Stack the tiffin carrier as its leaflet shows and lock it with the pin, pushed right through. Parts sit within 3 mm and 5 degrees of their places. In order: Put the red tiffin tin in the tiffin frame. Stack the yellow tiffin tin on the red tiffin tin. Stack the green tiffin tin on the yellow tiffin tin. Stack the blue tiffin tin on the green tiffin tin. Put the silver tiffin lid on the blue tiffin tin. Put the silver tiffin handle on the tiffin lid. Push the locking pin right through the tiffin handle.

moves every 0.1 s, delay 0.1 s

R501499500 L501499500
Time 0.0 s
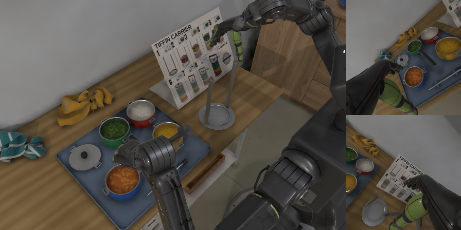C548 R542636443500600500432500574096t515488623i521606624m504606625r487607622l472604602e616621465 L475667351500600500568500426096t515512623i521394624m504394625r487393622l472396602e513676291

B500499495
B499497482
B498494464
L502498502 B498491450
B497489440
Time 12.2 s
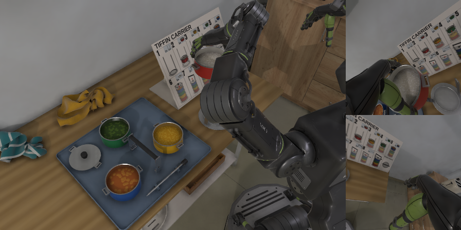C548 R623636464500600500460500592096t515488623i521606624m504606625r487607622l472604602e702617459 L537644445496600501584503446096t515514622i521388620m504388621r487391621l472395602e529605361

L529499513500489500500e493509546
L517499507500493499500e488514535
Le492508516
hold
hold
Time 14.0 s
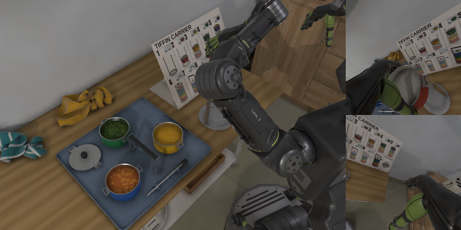C548 R623636464500600500460500592096t515488623i521606624m504606625r487607622l472604602e702617459 L545649449496600500590504457096t515514622i521388620m504388621r487391621l472395602e525610376

L501517500
L501514499e495506504
L501509499t498485502i497518505r503510502
L501504500
L500502499
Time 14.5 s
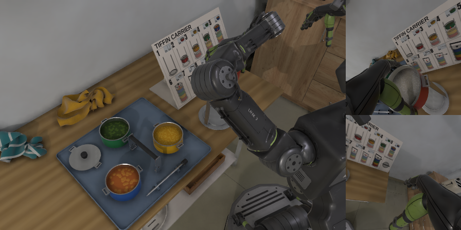C548 R623636464500600500460500592096t515488623i521606624m504606625r487607622l472604602e702617459 L545657449495600501590505457096t515514622i521388620m504388621r487391621l472395602e523612378

L499503498
L499505499
L500507499r503511503
hold
hold
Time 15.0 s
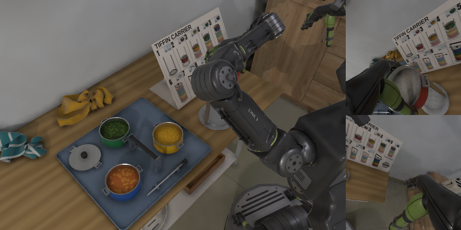C548 R623636464500600500460500592096t515488623i521606624m504606625r487607622l472604602e702617459 L545657449495600501590505457096t516513622i521388620m504388621r487391621l472395602e523612377

L500502500
L500498500
L499497499
L499498499
L500499500
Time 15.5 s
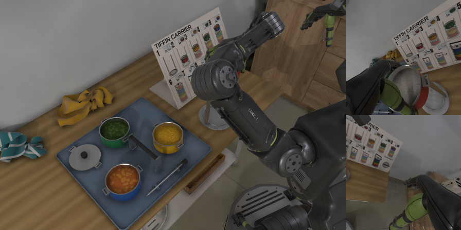C548 R623636464500600500460500592096t515488623i521606624m504606625r487607622l472604602e702617459 L545657449495600500590504457096t516514622i521388620m504388621r487392621l472395602e523612377

L501501500t495485502r503509502
L500501499
L499501498
L499502498
L501502500
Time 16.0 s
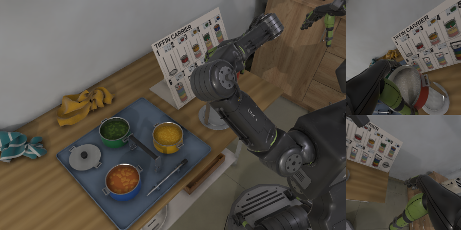C548 R623636464500600500460500592096t515488623i521606624m504606625r487607622l472604602e702617459 L545659449495600500590504457096t516514622i521388620m504388621r487392621l472395602e523612377

L501501500
hold
hold
hold
L501511500
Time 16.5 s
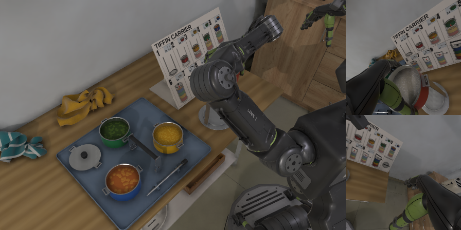C548 R623636464500600500460500592096t515488623i521606624m504606625r487607622l472604602e702617459 L545660449495600500590504457096t516514622i521388620m504388621r487392621l472395602e523612377

L501525500
L500535500e492511509
L500539500e491513511
L500542499t494485502e493512512
L501542499e490517516
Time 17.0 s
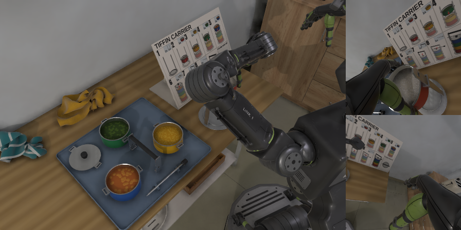C548 R623636464500600500460500592096t515488623i521606624m504606625r487607622l472604602e702617459 L545679449495600500590504457096t515514622i521388620m504388621r487391621l472395602e519617382

L501543499e488523520
L500543499e490521519
L500542499500501500500e495517517
L500539499e497516517
L501531499
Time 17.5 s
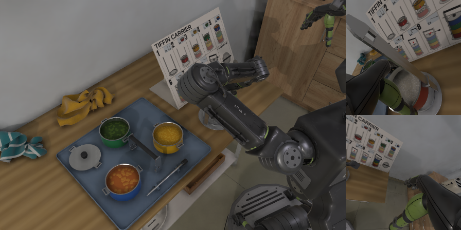C548 R623636464500600500460500592096t515488623i521606624m504606625r487607622l472604602e702617459 L545703449495600500590504456096t514514622i521388620m504388621r487391621l472395602e515628393

L501523499
L500515499
L500510499
L501504499
L501500499t497485502r502510503
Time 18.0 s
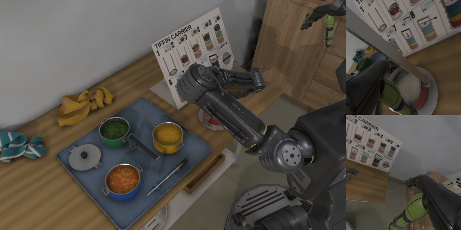C548 R623636464500600500460500592096t515488623i521606624m504606625r487607622l472604602e702617459 L545712449495600501590505456096t514514622i521388620m504388621r487391621l472395602e515631397

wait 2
L500501499t499493502i499509503m500504501r501505501
Lt500501500i500501500m500501500r501500500
Lt500502499i500498499m500498499r500498499l500498498
Lt500503497i500496497m500496497r500496498l500496497
Lt500507496i500492495m500493495r500488492l500488490
Lt499510494i500492494m500493495r501492494
Lt499507496i500497498m500497498r501493495
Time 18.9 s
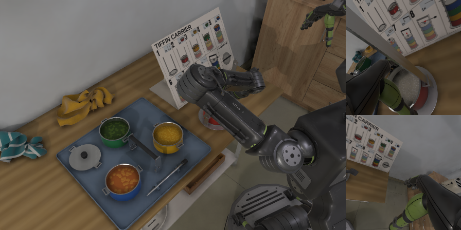C548 R623636464500600500460500592096t515488623i521606624m504606625r487607622l472604602e702617459 L545712449495600500590504456096t515521618i521381616m504382617r487383616l472390598e515632397

Lt498503498
Lt501501500i500502502r500499499
hold
L500491500t502500500
L500478500
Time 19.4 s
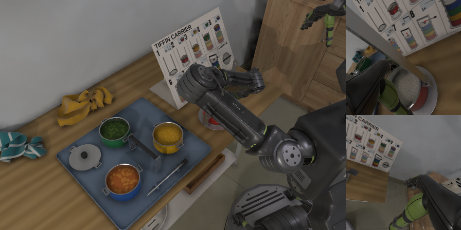C548 R623636464500600500460500592096t515488623i521606624m504606625r487607622l472604602e702617459 L545712449495600500590504456096t515526615i521380616m504380616r488379613l472386595e515631396

L500464500
L500453499e501484479
L500445499e502483477
L500443499e505482478
L500442500e507482481
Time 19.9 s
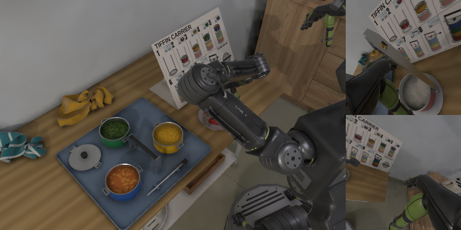C548 R623636464500600500460500592096t515488623i521606624m504606625r487607622l472604602e702617459 L545689449495600501590504456096t515526615i521380616m504380616r488379613l472386595e516622385

L501442500e508484484
L501442500e510484487
L500443500e511485489
L495447497499504500500e505490486
L487454490499510500500e495499478
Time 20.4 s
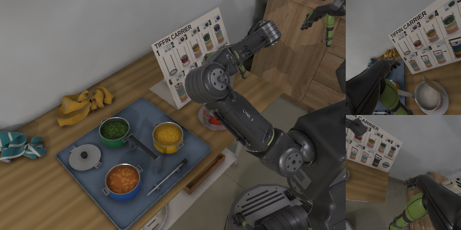C548 R623636464500600500460500592096t515488623i521606624m504606625r487607622l472604602e702617459 L545658449495600500589504455096t515526615i521380616m504380616r488379613l472386595e521614377

L479469484500514500500e485509472
L475486481500517500500e477520469
L474497479500519500500
L475501479500520500500
L475502479500520500500
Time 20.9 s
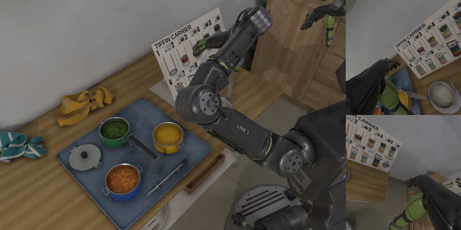C548 R623636464500600500460500592096t515488623i521606624m504606625r487607622l472604602e702617459 L533647440496600501572503431096t515526615i521380616m504380616r488379613l472386595e510625360

L475502479499519500500
L476503480499519500500
L477505482499520499500
L479508483499519499500
L480511485499519500500
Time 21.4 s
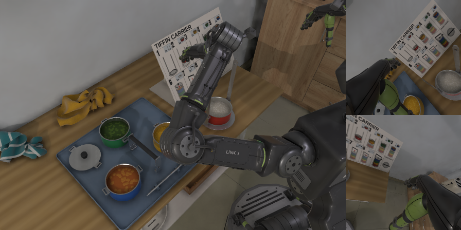C548 R623636464500600500460500592096t515488623i521606624m504606625r487607622l472604602e702617459 L520649429498600501542502409096t515526615i521380616m504380616r488379613l472386595e502642346

L481515486500520500500
L483519488500520500500
L485523490499519500500
L486525492499519500500
L487527492499519500500
